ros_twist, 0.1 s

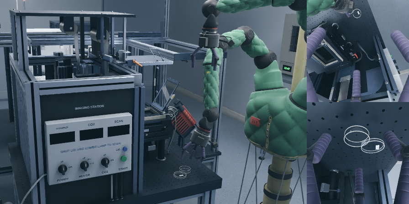R 547 -57 54, 37 -4 -93, -37 91 -19, 87. L 543 18 517, 0 0 -100, 0 100 0, 102. Camera 1390 1249 780, -42 -86 -27, -90 43 3

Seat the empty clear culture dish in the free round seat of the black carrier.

right_twist: {linear: {x: 0.068, y: -0.014, z: -0.032}, angular: {x: 0.00, y: 0.00, z: 0.00}}
right_gripper: {position: 0.087}
left_twist: {linear: {x: 0.000, y: 0.000, z: 0.000}, angular: {x: 0.00, y: 0.00, z: 0.00}}
left_gripper: {position: 0.102}
